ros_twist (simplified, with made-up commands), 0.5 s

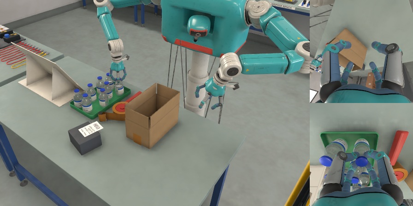R 304 -366 106, -1 -1 -100, 74 67 -1, 20, tips 0 -15 123, 16 0 122, 0 18 122, -17 0 122. L 423 230 281, -1 -35 -94, 2 94 -35, 66, tips 0 40 123, 39 0 123, 0 -39 123, -39 0 123. Base. Camera 1299 558 969, -66 -44 -61, -56 83 1

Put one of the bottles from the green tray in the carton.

right_twist: {linear: {x: 0.003, y: 0.001, z: 0.179}, angular: {x: 0.00, y: 0.00, z: 0.00}}
right_gripper: {position: 0.004}
right_thumb: {thumb_x: 0.000, thumb_y: 0.006, thumb_z: -0.008}
right_index: {index_x: -0.008, index_y: 0.000, index_z: -0.010}
right_middle: {middle_x: 0.000, middle_y: -0.008, middle_z: -0.013}
right_ring: {ring_x: 0.007, ring_y: 0.000, ring_z: -0.011}
left_twist: {linear: {x: 0.000, y: 0.000, z: 0.000}, angular: {x: 0.00, y: 0.00, z: 0.00}}
left_gripper: {position: 0.066}
left_thumb: {thumb_x: 0.000, thumb_y: 0.000, thumb_z: 0.000}
left_index: {index_x: 0.000, index_y: 0.000, index_z: 0.000}
left_middle: {middle_x: 0.000, middle_y: 0.000, middle_z: 0.000}
left_ring: {ring_x: 0.000, ring_y: 0.000, ring_z: 0.000}
cmd_vel: {linear: {x: 0.000, y: 0.000}, angular: {z: 0.000}}
